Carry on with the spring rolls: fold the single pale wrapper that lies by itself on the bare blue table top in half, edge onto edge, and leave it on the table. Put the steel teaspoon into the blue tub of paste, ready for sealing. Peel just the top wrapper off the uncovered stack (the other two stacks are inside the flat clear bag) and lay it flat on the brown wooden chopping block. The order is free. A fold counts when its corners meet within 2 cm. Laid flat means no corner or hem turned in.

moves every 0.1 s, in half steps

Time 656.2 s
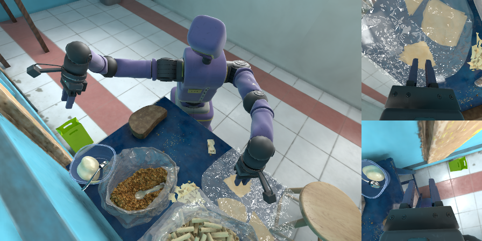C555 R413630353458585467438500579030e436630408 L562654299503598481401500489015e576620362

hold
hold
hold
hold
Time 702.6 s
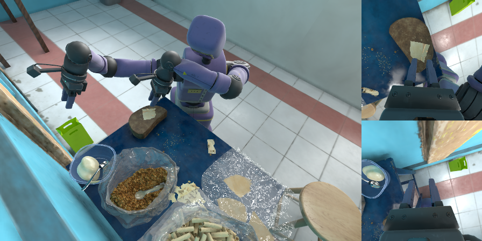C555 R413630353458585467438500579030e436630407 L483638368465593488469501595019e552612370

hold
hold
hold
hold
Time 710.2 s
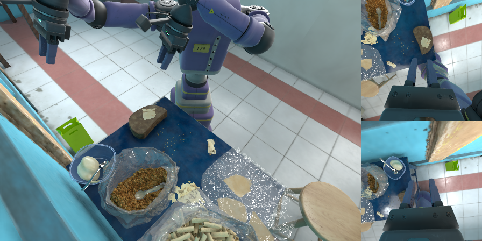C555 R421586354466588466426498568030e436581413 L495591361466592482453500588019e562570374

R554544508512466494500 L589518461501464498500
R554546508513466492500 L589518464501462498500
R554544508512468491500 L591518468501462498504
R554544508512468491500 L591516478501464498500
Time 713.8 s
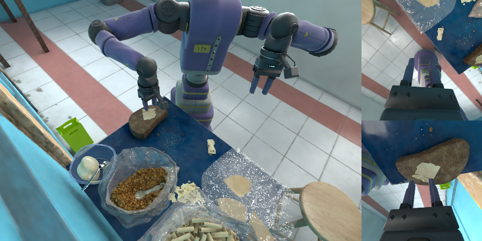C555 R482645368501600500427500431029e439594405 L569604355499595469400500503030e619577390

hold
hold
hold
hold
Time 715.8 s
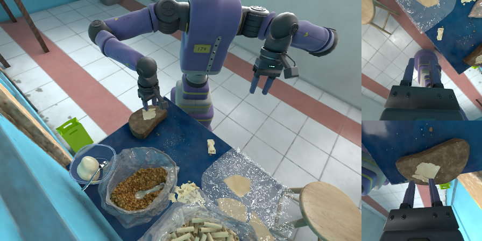C555 R482645368501600500427500431029e439594405 L569604355499595469400500503030e619577390

hold
hold
hold
hold
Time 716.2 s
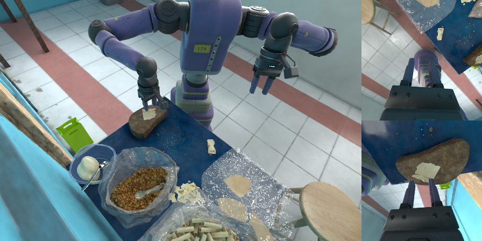C555 R482645368501600500427500431029e439594405 L569604355499595469400500503030e619577390

hold
hold
hold
hold
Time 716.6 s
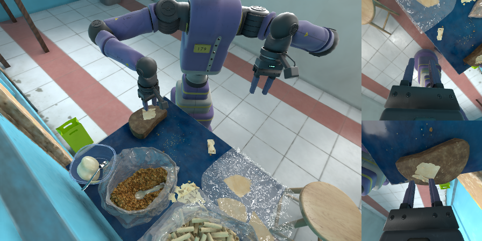C555 R482645368501600500427500431029e439594405 L569604355499595469400500503030e619577390

hold
hold
hold
hold
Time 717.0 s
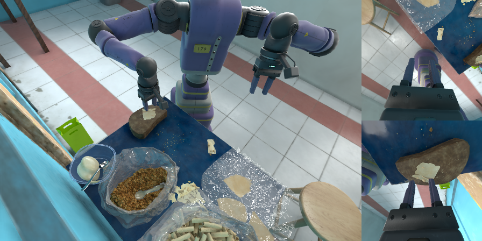C555 R482645368501600500427500431029e439594405 L569604355499595469400500503030e619577390

hold
hold
hold
hold
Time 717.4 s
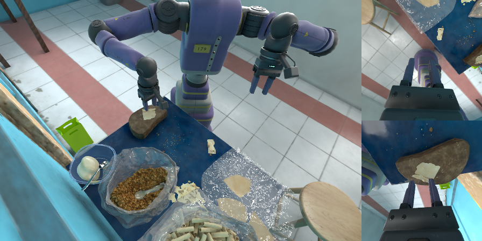C555 R482645368501600500427500431029e439594405 L569604355499595469400500503030e619577390

hold
hold
hold
hold
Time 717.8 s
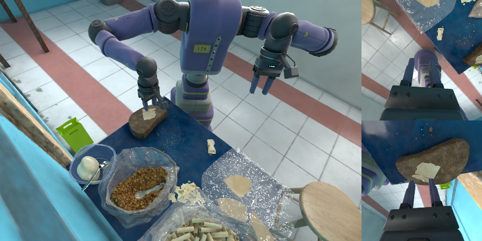C555 R482645368501600500427500431029e439594405 L569604355499595469400500503030e619577390

hold
hold
hold
hold
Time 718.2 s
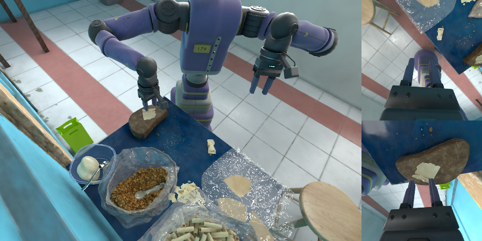C555 R482645368501600500427500431029e439594405 L569604355499595469400500503030e619577390

hold
hold
hold
hold
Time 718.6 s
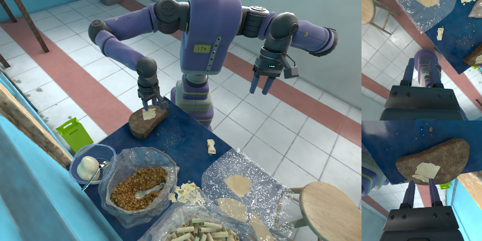C555 R482645368501600500427500431029e439594405 L569604355499595469400500503030e619577390

hold
hold
hold
hold
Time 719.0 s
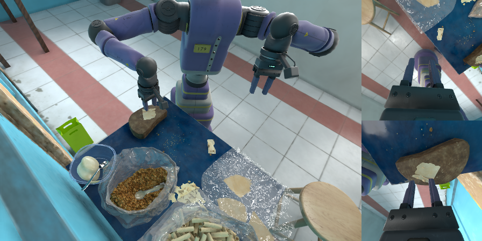C555 R482645368501600500427500431029e439594405 L569604355499595469400500503030e619577390

hold
R502510501500496500500
R502520501500492500505
R503520502500492500500
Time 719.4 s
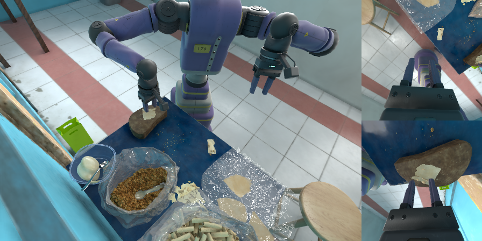C555 R482647368501600500430501429029e439595405 L569604355499595469400500503030e619577390

R503516502499492502500
R500514503499496502497
R500512503
R502510501
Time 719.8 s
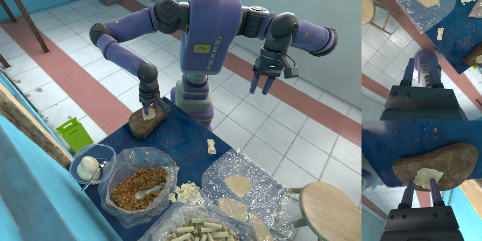C555 R482651368500600500432500427031e440596405 L569604355499595469400500503030e619577390

R502510501
hold
hold
hold
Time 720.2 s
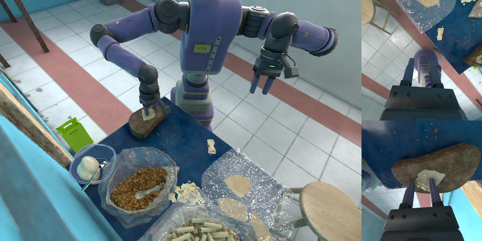C555 R482652368500600500432500427030e440596404 L569604355499595469400500503030e619577390

hold
hold
hold
hold
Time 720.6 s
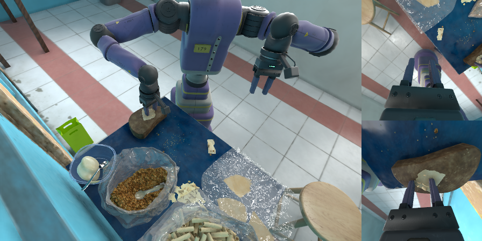C555 R482652368500600500432500427030e440596404 L569604355499595469400500503030e619577390

hold
hold
hold
R500502503500500500504
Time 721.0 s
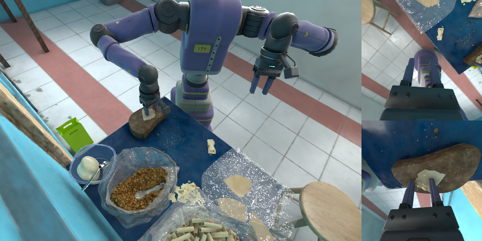C555 R482652368500600500432500427030e440596404 L569604355499595469400500503030e619577390

hold
R499502502500500500504
hold
R500502503500500500504
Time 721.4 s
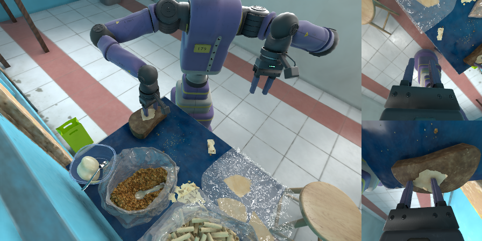C555 R482652368500600500432500427038e440596404 L569604355499595469400500503030e619577390

hold
hold
hold
R499502504
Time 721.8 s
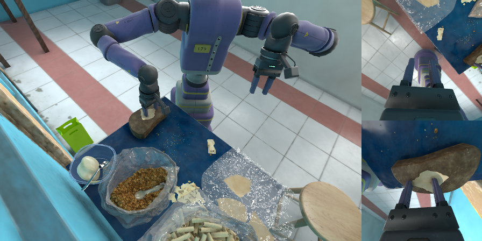C555 R482652368500600500432500427042e440596404 L569604355499595469400500503030e619577390

hold
hold
R500492503
R500480503500500500497
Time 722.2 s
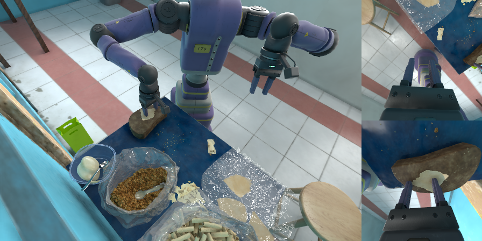C555 R482652368500600500432500427042e440596405 L569604355499595469400500503030e619577390

R500480500500508500500
R498486499500518500500 L500498503
R496490499500526500500
R494492498500532500500
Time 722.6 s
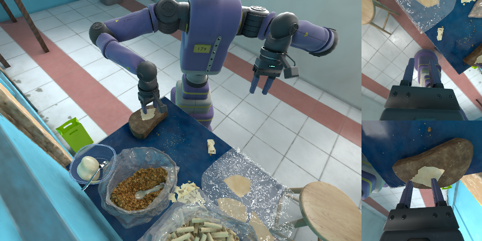C555 R481648367500600500423500436039e439595405 L569604354499595469400500503030e619577390

R494494498500534500500
R494494498500536500500
R496492499500536500503
R496492499500536500500e501492496
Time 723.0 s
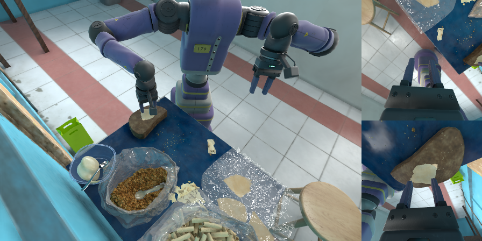C555 R480647367500600500409500459039e439594405 L569604355499595469400500503030e619577390

R494492498500536500500
R494492498500536500494
R494492498500536500500
R494492498500534500492
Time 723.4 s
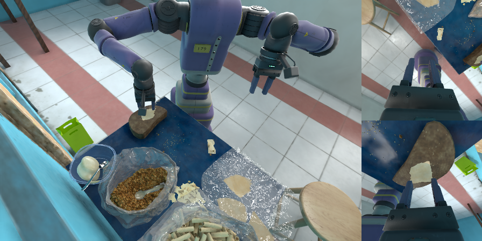C555 R478646366500600500401500486035e439593406 L569604355499595469400500503030e619577390

R494494498500534500500
R496494499500536500500
R496492499500536500500
R495492496499536502500
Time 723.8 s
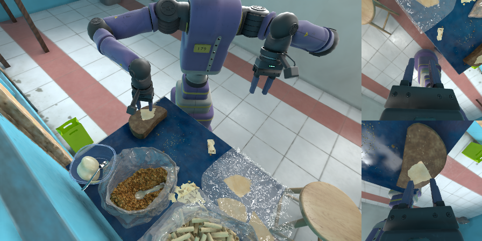C555 R477644365501600500401500514034e439592406 L569604355499595469400500503030e619577390

R495492496499536502500
R494492498500534500497
R493492500500534500500
R496494499500532500496
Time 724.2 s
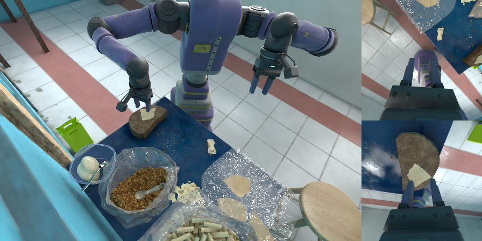C555 R475643364500600500408500540032e438592406 L569604354499595469400500503030e619577390

R497494500500524500500
R497496500500516500500
R500498500500510500500
R502498501
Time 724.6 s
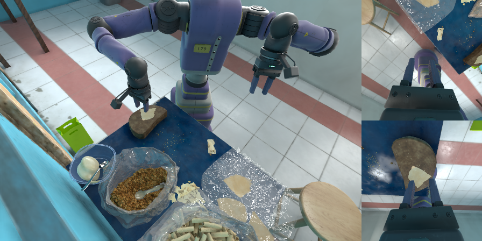C555 R474642363500600501415500553030e438592406 L569604355499595469400500503030e619577390

hold
hold
hold
hold
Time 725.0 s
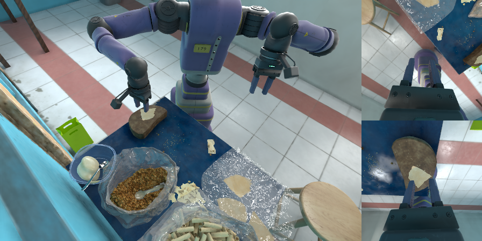C555 R475642363500600501415500553030e438592406 L569604355499595469400500503030e619577390

hold
hold
hold
hold
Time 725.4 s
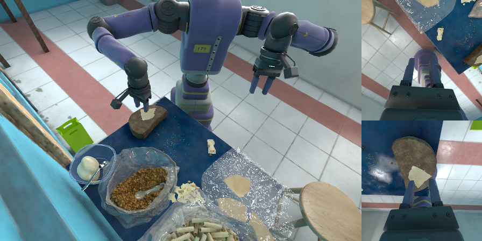C555 R475642363500600501415500553030e438592406 L569604355499595469400500503030e619577390

hold
hold
hold
hold
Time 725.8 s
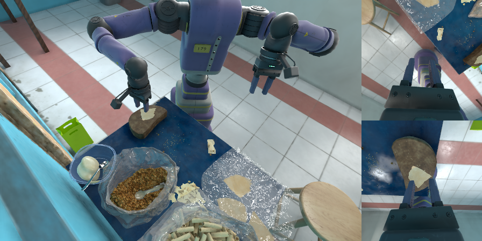C555 R475642363500600501415500553030e438592406 L569604355499595469400500503030e619577390

hold
hold
hold
hold
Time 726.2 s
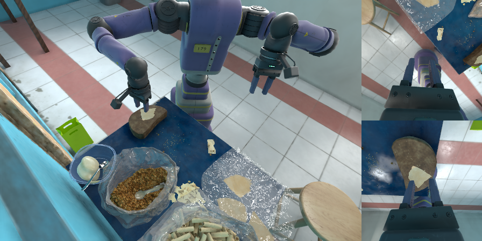C555 R475642363500600501415500553030e438592406 L569604355499595469400500503030e619577390

hold
hold
hold
hold
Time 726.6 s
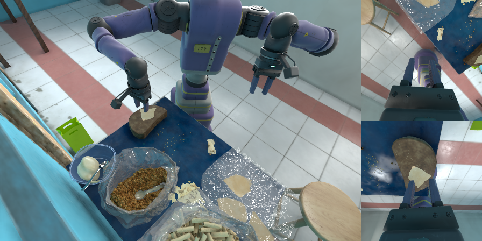C555 R475642363500600501415500553030e438592406 L569604355499595469400500503030e619577390

R499480502497498500507 L500500503500500500538
R496458499496496502520
R492436497496494502500
R492420494495492504532
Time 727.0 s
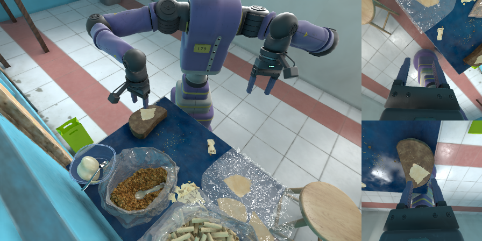C555 R473634363499600498414501550045e438590407 L569604355499595469400500503054e619577390

R492414494495492504500
R492420494496494502508
R494438495496494502500
R496458499
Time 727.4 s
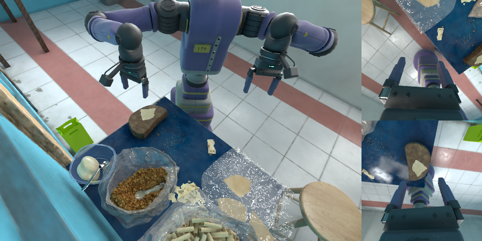C555 R471617361498600494411501546068e438587405 L569604355499595469400500503068e619577390

R499478502
hold
hold
hold
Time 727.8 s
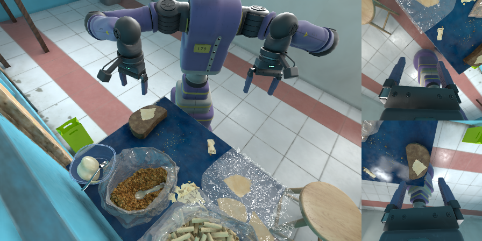C555 R471614361498600494411501545068e439586405 L569604355499595470400500503068e619577390

hold
hold
hold
hold
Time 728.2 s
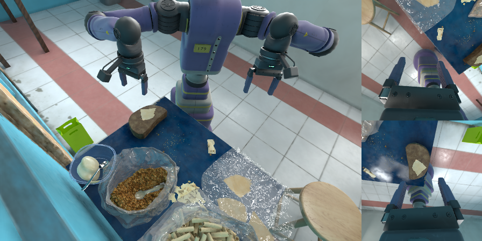C555 R471614361498600494411501545068e439586405 L569604355499595469400500503068e619577390

hold
hold
hold
hold
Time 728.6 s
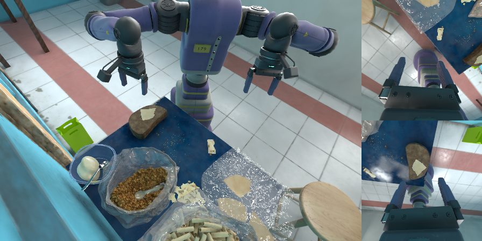C555 R471614361498600494411501545068e439586404 L569604355499595469400500503068e619577390

hold
hold
hold
hold
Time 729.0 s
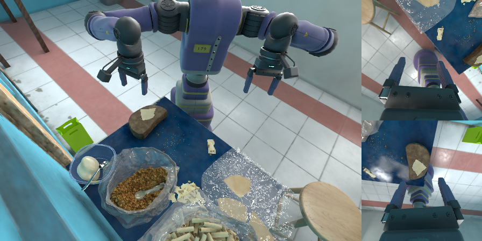C555 R471614361498600494411501545068e439586405 L569604355499595469400500503068e619577390

hold
hold
hold
hold
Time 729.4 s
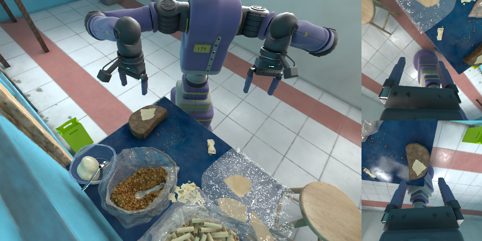C555 R471614361498600494411501545068e439586405 L569604355499595469400500503068e619577390

hold
hold
hold
hold
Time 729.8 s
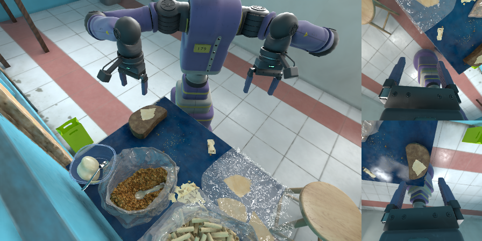C555 R471614361498600494411501545068e439586405 L569604355499595469400500503068e619577390

hold
hold
hold
hold
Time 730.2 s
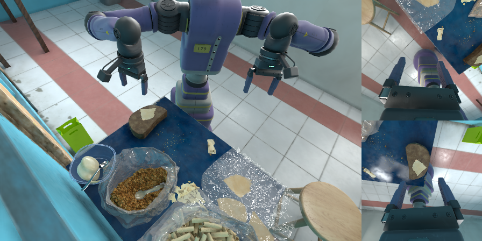C555 R471614361498600494411501545068e439586405 L569604355499595469400500503068e619577390

hold
hold
hold
hold
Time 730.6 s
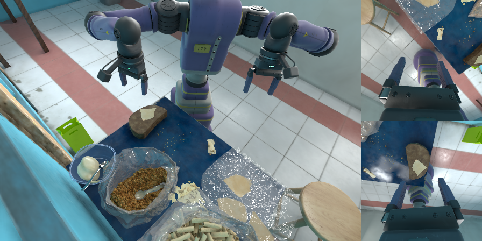C555 R471614361498600494411501545068e439586405 L569604355499595469400500503068e619577390

hold
hold
hold
hold
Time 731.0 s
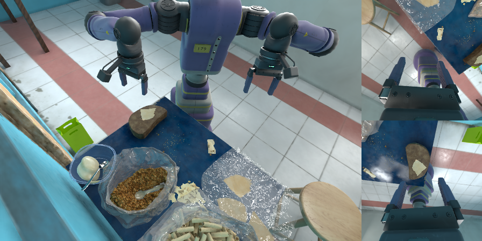C555 R471614361498600494411501545068e439586405 L569604355499595469400500503068e619577390

hold
hold
hold
hold
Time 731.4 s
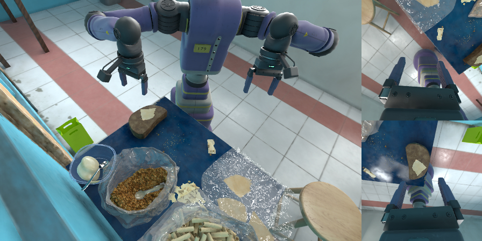C555 R471614361498600494411501545068e439586405 L569604355499595469400500503068e619577390

done
